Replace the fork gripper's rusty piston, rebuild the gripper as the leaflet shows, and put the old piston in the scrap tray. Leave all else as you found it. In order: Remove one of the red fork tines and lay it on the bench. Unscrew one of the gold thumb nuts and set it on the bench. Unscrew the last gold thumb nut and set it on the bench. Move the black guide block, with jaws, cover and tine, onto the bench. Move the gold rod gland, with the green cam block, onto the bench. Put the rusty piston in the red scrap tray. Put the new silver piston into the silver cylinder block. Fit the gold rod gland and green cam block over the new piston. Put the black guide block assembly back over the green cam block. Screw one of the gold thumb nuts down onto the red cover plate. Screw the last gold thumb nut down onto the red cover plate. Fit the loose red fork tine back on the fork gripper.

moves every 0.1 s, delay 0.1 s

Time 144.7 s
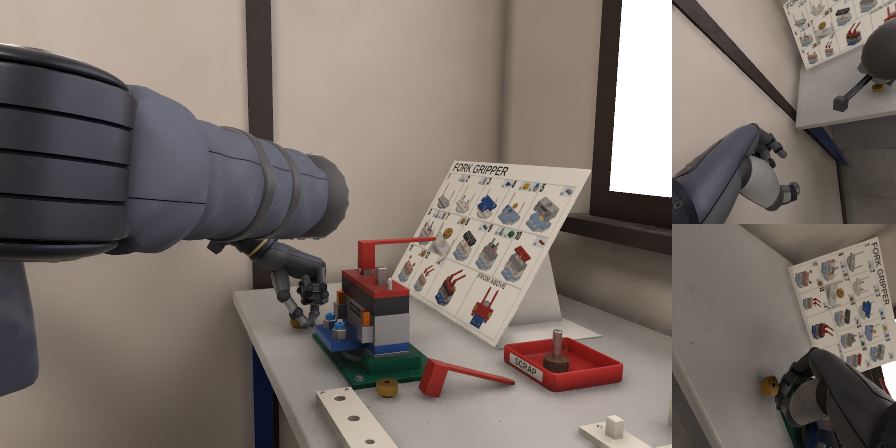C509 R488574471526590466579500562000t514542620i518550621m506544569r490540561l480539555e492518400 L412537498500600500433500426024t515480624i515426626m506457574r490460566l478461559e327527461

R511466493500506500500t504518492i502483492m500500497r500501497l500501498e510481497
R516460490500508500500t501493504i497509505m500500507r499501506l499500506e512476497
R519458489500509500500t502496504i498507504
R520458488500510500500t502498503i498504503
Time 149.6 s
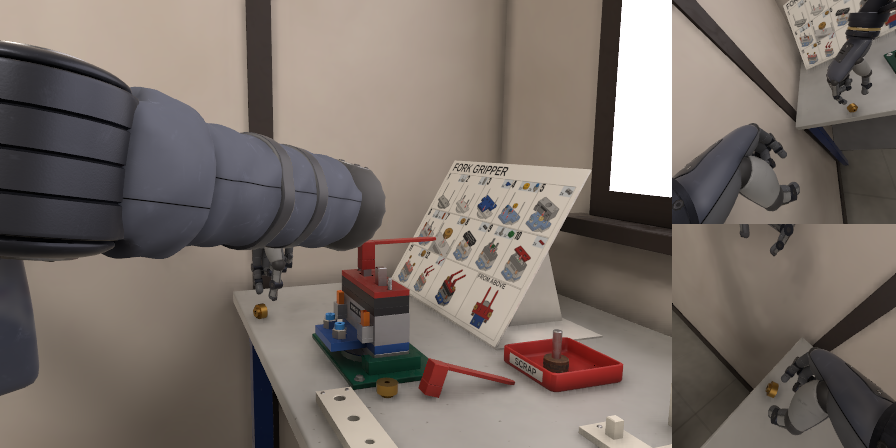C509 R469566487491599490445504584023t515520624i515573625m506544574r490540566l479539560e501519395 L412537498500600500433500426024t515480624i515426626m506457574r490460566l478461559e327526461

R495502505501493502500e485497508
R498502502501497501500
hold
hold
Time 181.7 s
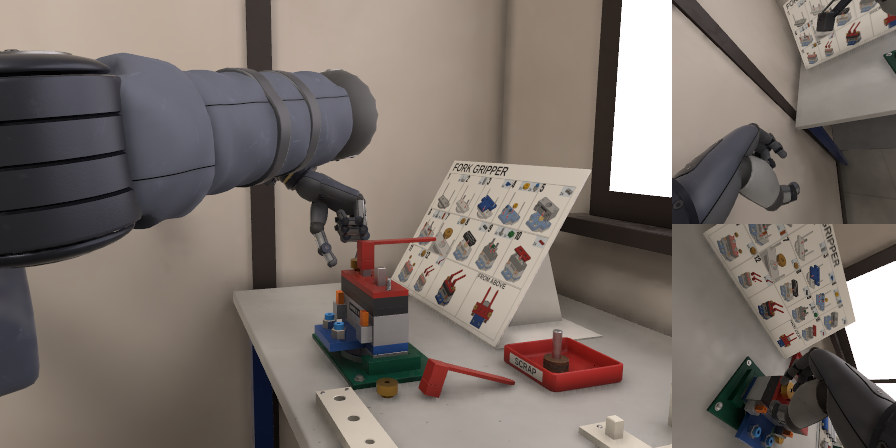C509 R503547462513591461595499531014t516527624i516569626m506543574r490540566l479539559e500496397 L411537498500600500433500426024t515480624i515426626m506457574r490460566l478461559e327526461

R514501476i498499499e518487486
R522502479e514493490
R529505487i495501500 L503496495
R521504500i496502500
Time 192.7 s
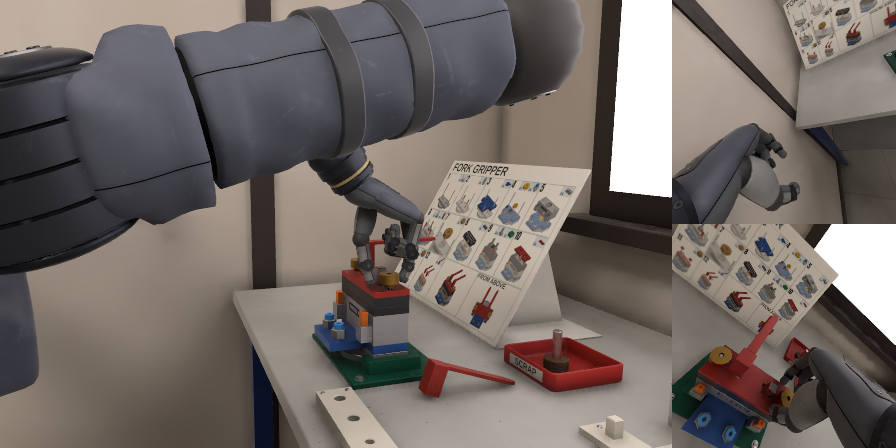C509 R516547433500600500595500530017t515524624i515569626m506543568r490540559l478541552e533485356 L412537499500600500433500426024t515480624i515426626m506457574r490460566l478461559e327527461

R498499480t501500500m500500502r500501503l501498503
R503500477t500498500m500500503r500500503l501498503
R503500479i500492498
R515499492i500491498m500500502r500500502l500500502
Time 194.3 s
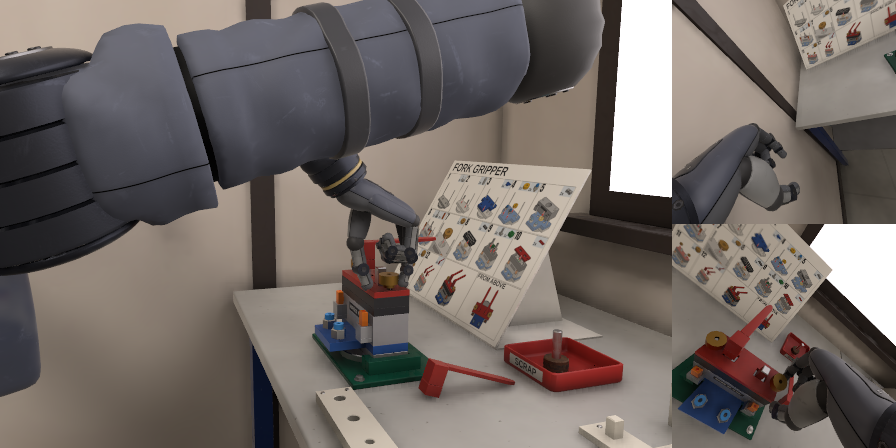C509 R515547427501600500595499531018t516526625i515575627m507543574r490541566l478539559e534484352 L412537499500600500433500426024t515480624i515426626m506457574r490460566l478461559e327527461

R528500506i500497499
R518501514i500500501e499498502
R500501516i500501501
R491499518
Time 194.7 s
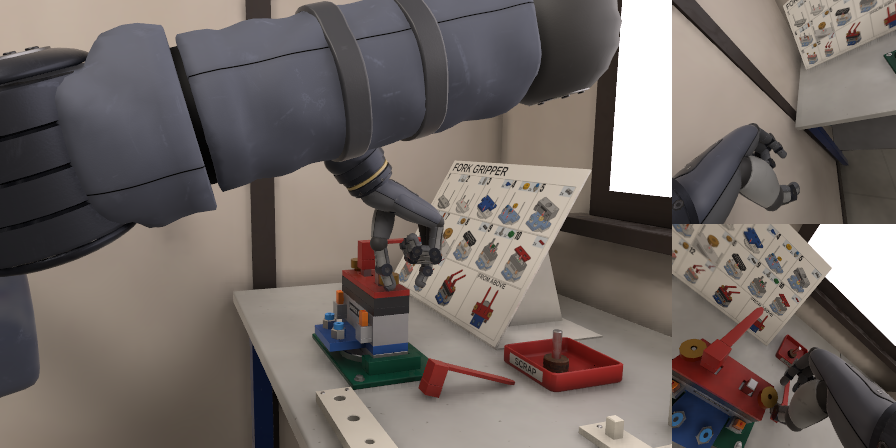C509 R522547428500600500595500530016t512524625i515568626m507543574r490541566l478539559e535485349 L412537498500600500433500426024t515480624i515426626m506457574r490460566l478461559e327527461

R488499520
R482499513t510504500 L499501501
R479500501t510507499
R487500487t504503499
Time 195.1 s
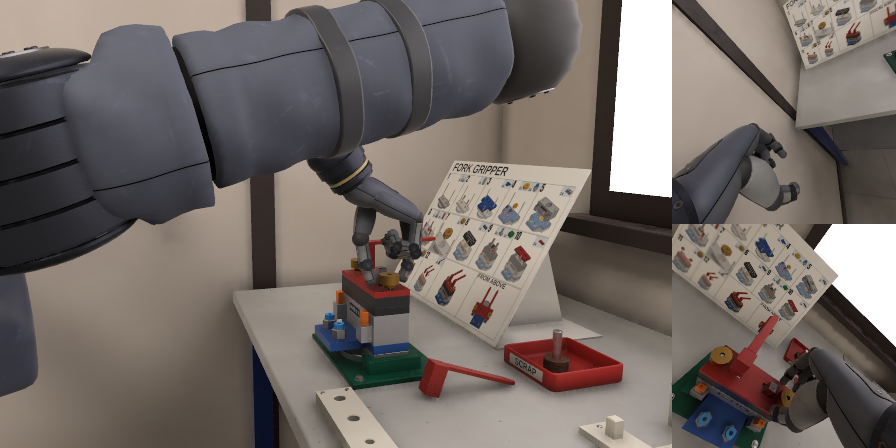C509 R516547434500600500595500530017t515524625i515568626m507543574r490541566l478539559e532484356 L411537498500600500433500426024t515480624i515426626m506457574r490460566l478461559e327527461

R499499479t499500500
R503500476i499497499 L501498499
R503500478i499492498
R516500491i500491498
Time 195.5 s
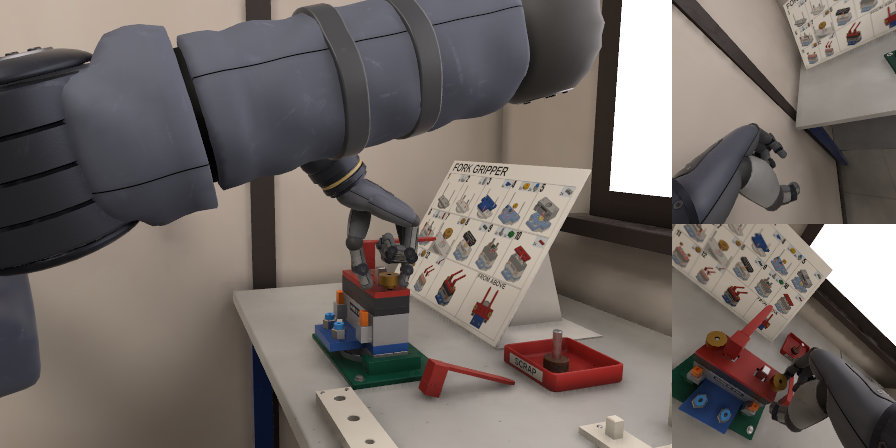C509 R515547426501600500595499531018t515525624i515574626m507543574r490541566l478539559e534485352 L412537498500600500433500426024t515480624i515426626m506457574r490460566l478461559e327527461

R528500506i500496499e503500490
R518501514i500499500
R500500516i500501501
R490499518
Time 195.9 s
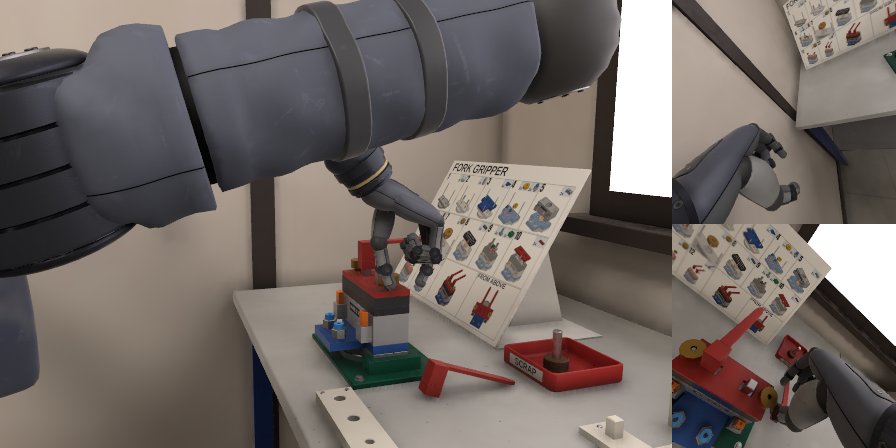C509 R522547428500600500595500530016t512524624i515568625m507543574r490541566l478539559e535485349 L412537498500600500433500426024t515480624i515426626m506457574r490460566l478461559e327527461

R488499520t505501500
R482500513t510503501 L499501501
R479500501t510507500
R488500487t504504500
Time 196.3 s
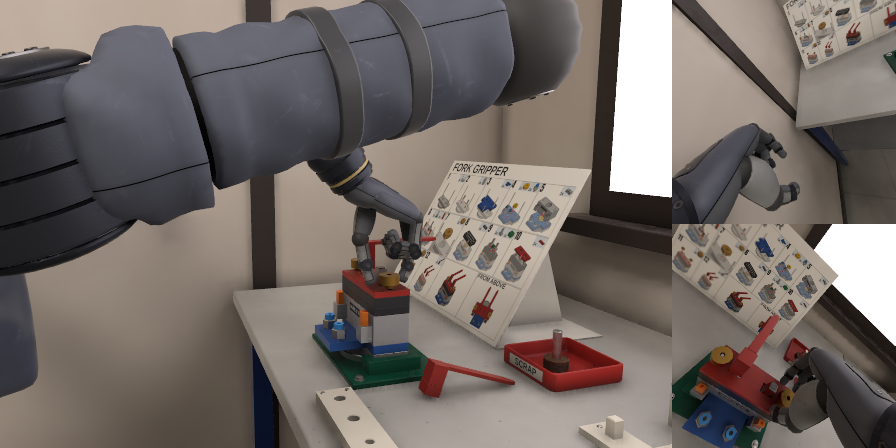C509 R517547434500600500595500531018t513523625i515569626m507543574r490541566l478539559e533485356 L412537498500600500433500426024t515480624i515426626m506457574r490460566l478461559e327527461

R499499479t500501500
R503500476t498500500e506497482
R503500478t498499500i499492498
R515500492i500491498
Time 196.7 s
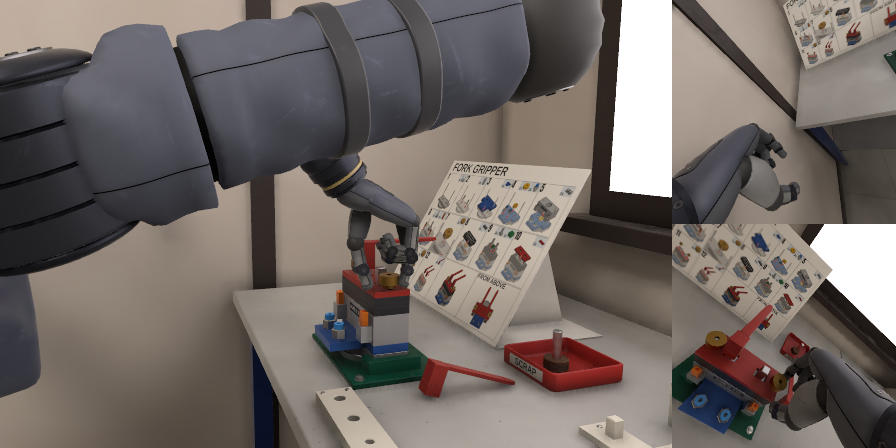C509 R515547426500600500595499531017t516526625i515573626m507543574r490541566l478539559e534484352 L412537498500600500433500426024t515480624i515426626m506457574r490460566l478461559e327527461

R528500506i500497499
R518501514 L501501501
R500500516i500501501
R491499518
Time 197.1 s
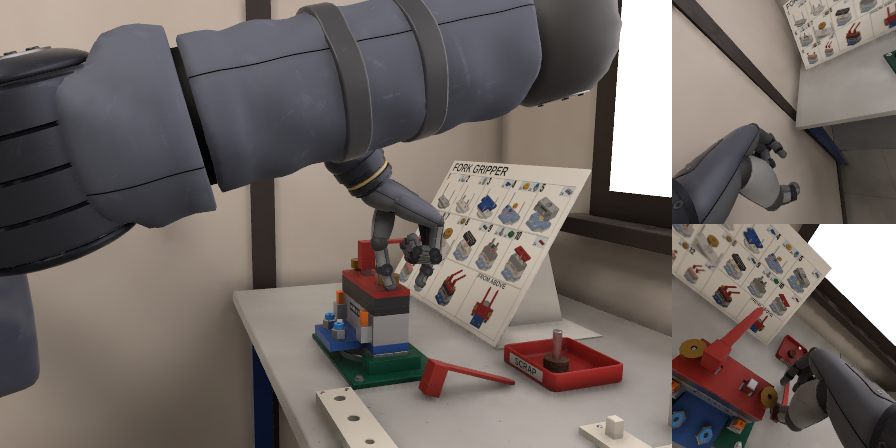C509 R522547428500600500595500530016t512525624i515568625m507543574r490541566l478539559e535485349 L412537498500600500433500426024t515480624i515426626m506457574r490460566l478461559e327527461

R488499520
R482499513t510504500e493496516
R479500501t510507499e495494509 L500501502
R488500487t503503500
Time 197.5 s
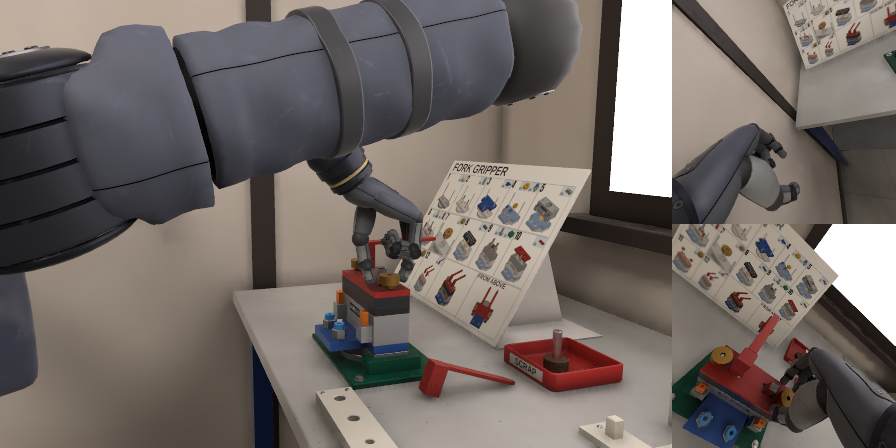C509 R516547434500600500595500531017t515524625i515569626m507543574r490541566l478539559e533485356 L412537499500600500433500426024t515480624i515426626m506457574r490460566l478461559e327527461

R499499479t499500500 L500499498
R503500476 L501499498
R503501478i499492498
R515500491i500490498
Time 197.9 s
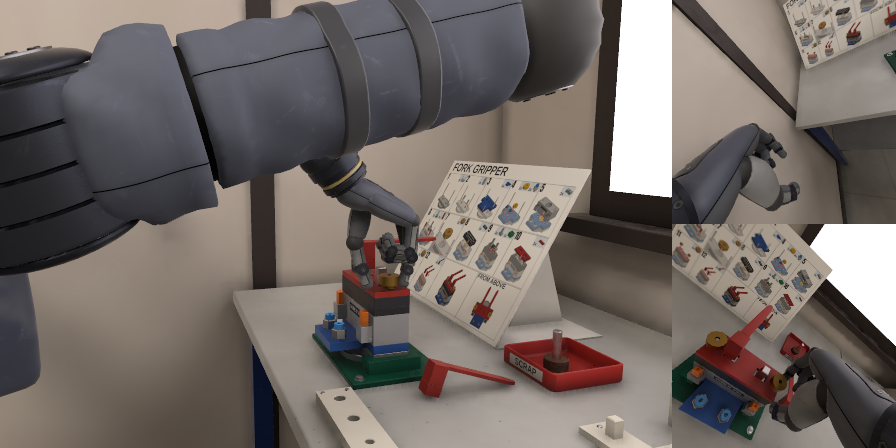C509 R515547426500600500595499531018t516525624i515574626m507543574r490541566l478539559e534484352 L412537498500600500433500426024t515480624i515426626m506457574r490460566l478461559e327527461

R528500506i500496499
R518501514i501500500
R500501516i500501500
R491499518e492496520
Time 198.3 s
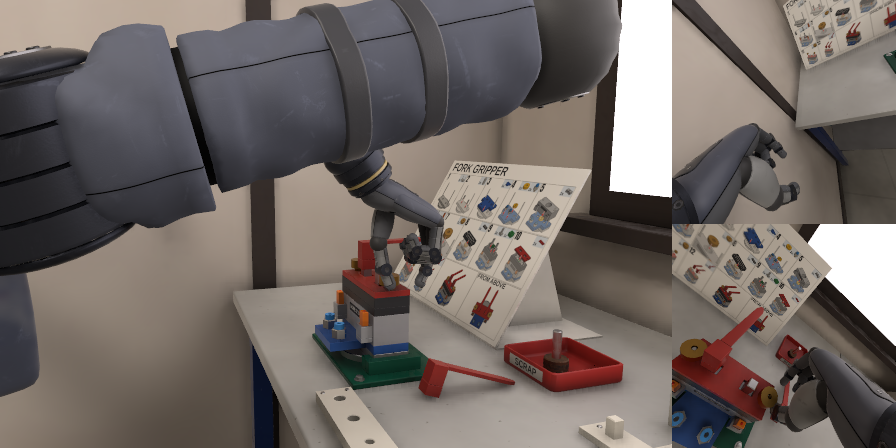C509 R522547428500600500595500530016t512524624i515568625m507543574r490541566l478539559e536486349 L412537498500600500433500426024t515480624i515426626m506457574r490460566l478461559e327527461

R489499520i500501500
R489499513t510504500 L499501501
R490500502t510508500
R494500496t504505499
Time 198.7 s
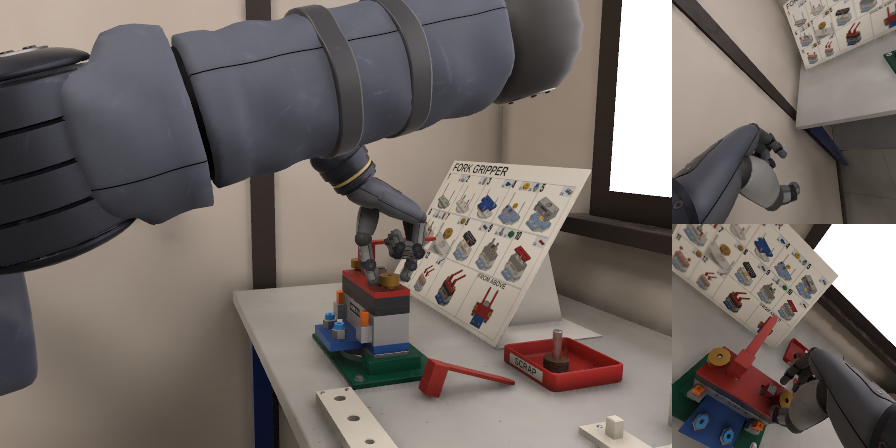C509 R518547434500600500595500531017t515524624i515569625m507543574r490541566l478539559e533485356 L411537498500600500433500426024t515480624i515426626m506457574r490460566l478461559e327527461

R498499496t500501500
Rt498499500 L500499500
hold
R499500501t498499500
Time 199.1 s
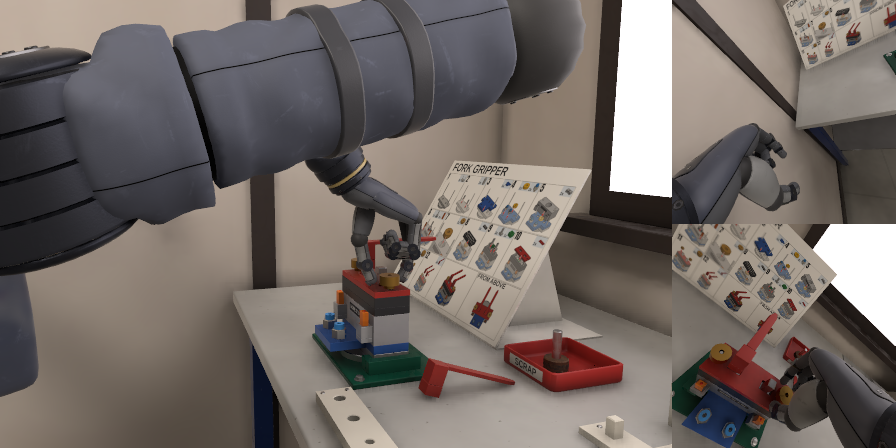C509 R517547433500600500595500530015t516526624i515569625m507543574r490541566l478539559e533484356 L412537498500600500433500426024t515480624i515426626m506457574r490460566l478461559e327527461

R494500500
R489500498
R494500490
R501500482
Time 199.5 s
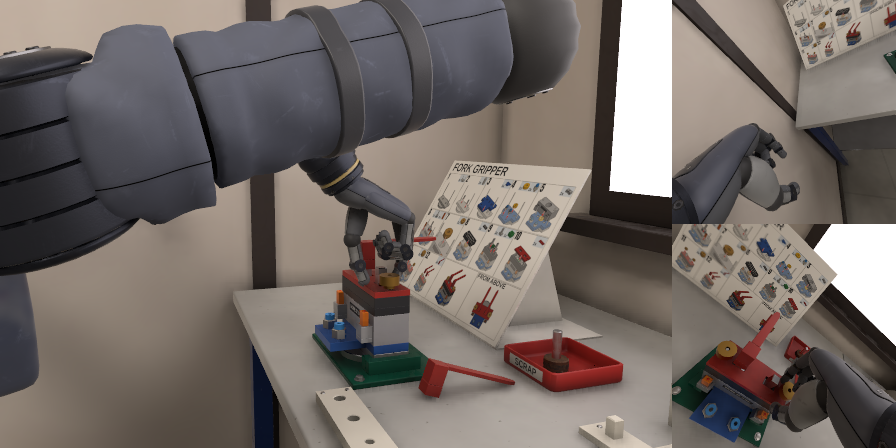C509 R514547432500600500595499530017t515525624i515572625m507543574r490541566l478539559e532484357 L412537498500600500433500426024t515480624i515426626m506457574r490460566l478461559e327527461

R503500477i499495500
R503500478i499491499
R515500491i500490499
R528500506i500496499e503500490
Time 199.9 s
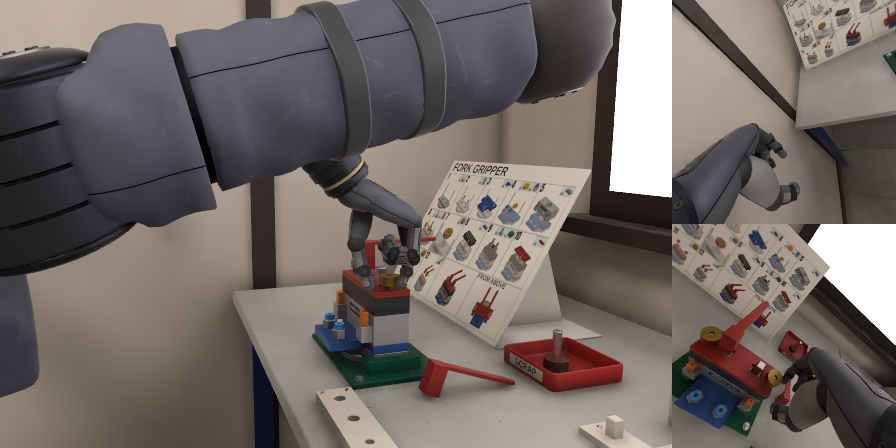C509 R516547424500600500595499531016t515525624i515569625m507543574r490541566l478539559e535485350 L412537498500600500433500426024t515480624i515426626m506457574r490460566l478461559e327527461

R518501514i500501500
R500500516
R491499518
R489499520t505500500
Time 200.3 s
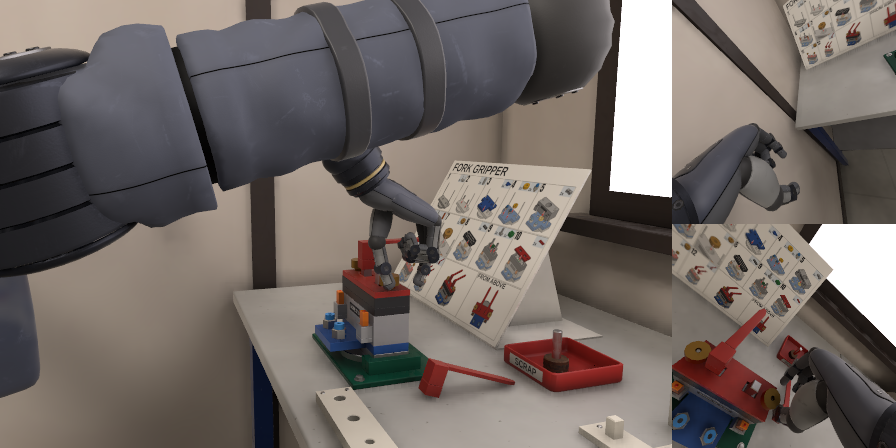C509 R521547429500600499595500530016t508524624i515568625m507543574r490541566l478539559e535485351 L412537498500600500433500426024t515480624i515426626m506457574r490460566l478461559e327527461

R482499513t510503500 L499501501
R479500501t511507500
R487500487t504504500
R499499479t499501500
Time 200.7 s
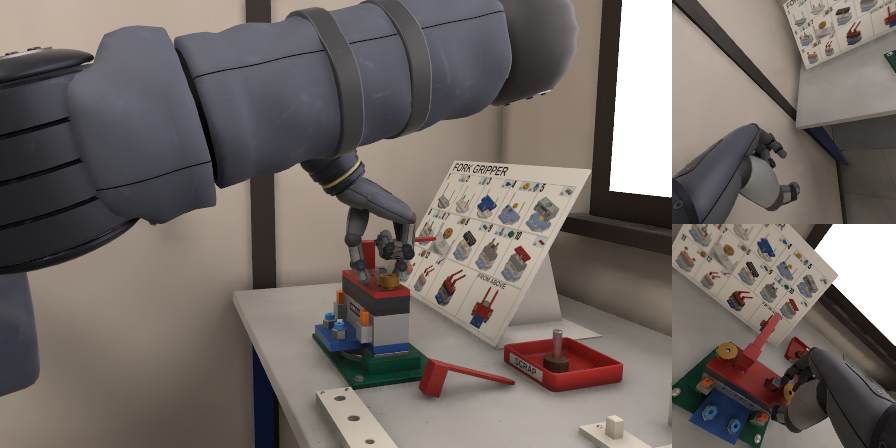C509 R514547433500600500595500531016t517525624i515569625m507543574r490541566l478539559e532485357 L411537499500600500433500426024t515480624i515426626m506457574r490460566l478461559e327527461

R503500476e506497482
R503500478t498499500i500491499
R515500492i500490499
R528500506i500496499
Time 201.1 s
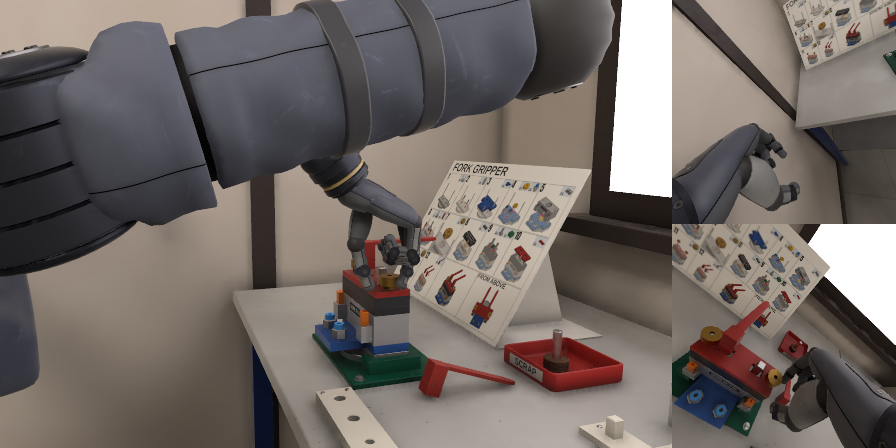C509 R516547424500600500595499531016t515525624i515569625m507543574r490541566l478539559e535484350 L412537498500600500433500426024t515480624i515426626m506457574r490460566l478461559e327526461

R518501514i500501500 L501501501
R500500516
R491499518
R489499520
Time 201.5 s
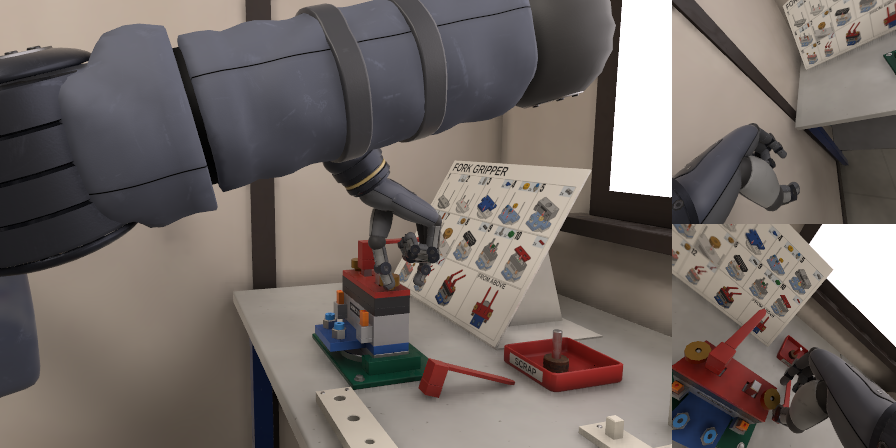C509 R521547429500600499595500530017t509524624i515568625m507543574r490541566l478539559e535485351 L412537498500600500433500426024t515480624i515426626m506457574r490460566l478461559e327527461

R483499513t510504500e492496517
R479500501t510507500e495494509
R487500487t503504500
R499499479t499501500
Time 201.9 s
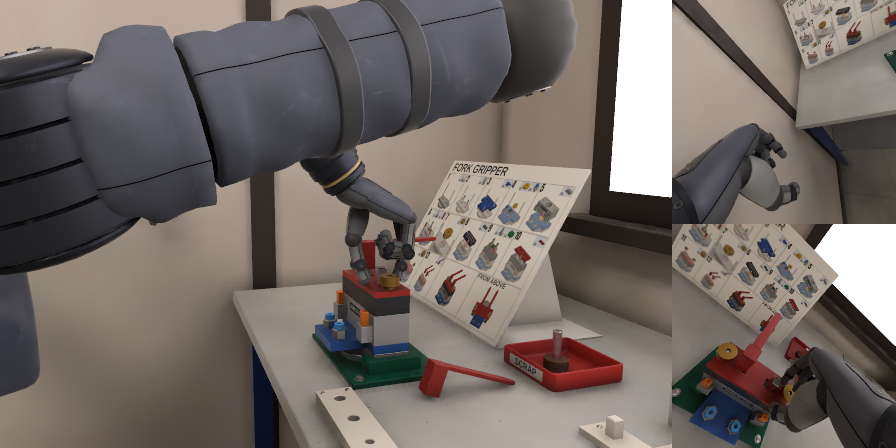C509 R514547433500600500595500531016t517525624i515569625m507543574r490541566l478539559e532484357 L412537499500600500433500426024t515480624i515426626m506457574r490460566l478461559e327527461

R503500476
R503501478t498499500i499492499
R515500491i500490499
R528500506i500496499
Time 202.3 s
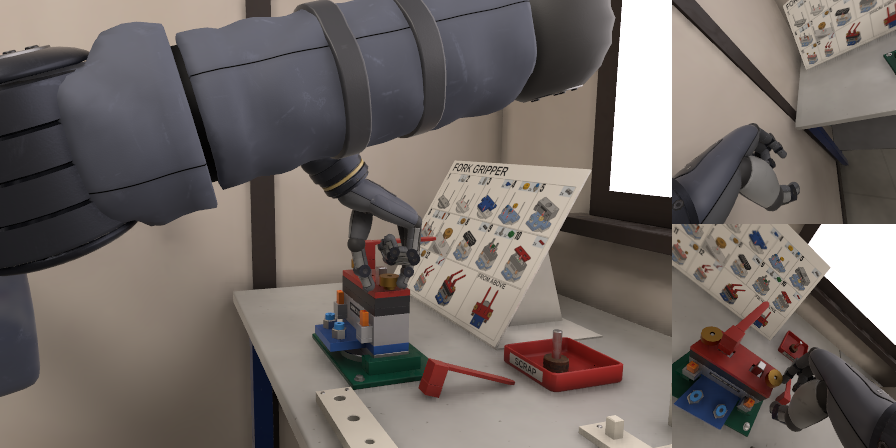C509 R516547424500600500595499531016t515526624i515570625m507543574r490541566l478539559e535484350 L412537498500600500433500426024t515480624i515426626m506457574r490460566l478461559e327527461

R518501514i500499500
R500501516i500501500
R491499518e492496520
R489499520i500501500
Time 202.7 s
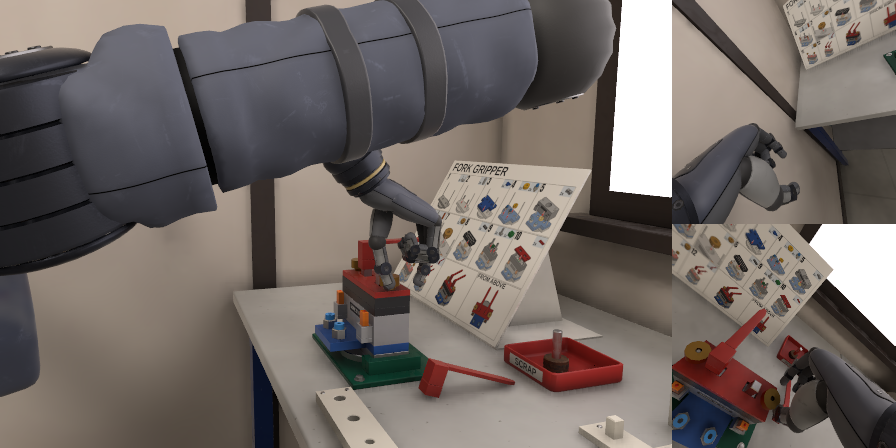C509 R521547429500600499595500530016t508524624i515568625m507543574r490541566l478539559e535486351 L412537498500600500433500426024t515480624i515426626m506457574r490460566l478461559e327526461

R482499513t510503500
R479500501t511507500
R488500487t504504500
R499499479t500501500
